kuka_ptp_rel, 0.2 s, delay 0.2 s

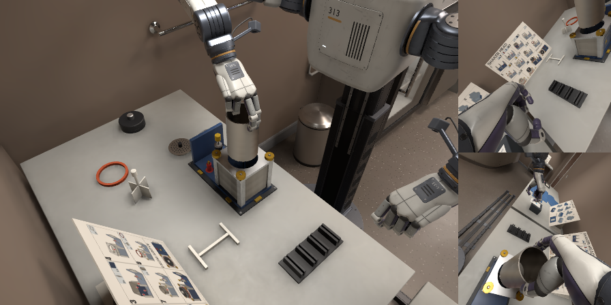R joints 106 43 -99 113 107 -51 -11, 467 -49 1168, 0 -1 -100, 22 97 0, 77, tips 15 2 124, 24 94 126, 7 95 125, -10 42 56, -22 41 51. L joints 80 94 -83 125 87 -50 4, 433 354 1098, 0 0 -100, -88 48 0, 20, tips 17 -23 106, 17 -72 108, 6 -44 74, -10 -40 66, -22 -39 59. Torso joints 809. Base. Camera 907 404 1678, -46 -53 -71, -73 68 -3

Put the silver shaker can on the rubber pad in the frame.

R: PTP_REL {A1 -1.62, A2 0.62, A3 -0.44, A4 0.57, A5 -1.38, A6 1.61, A7 -0.27}
R: GRIP(62.9)
L: PTP_REL {A1 0.00, A2 -0.06, A3 0.01, A4 0.03, A5 -0.08, A6 -0.04, A7 0.11}
L: GRIP(19.8)
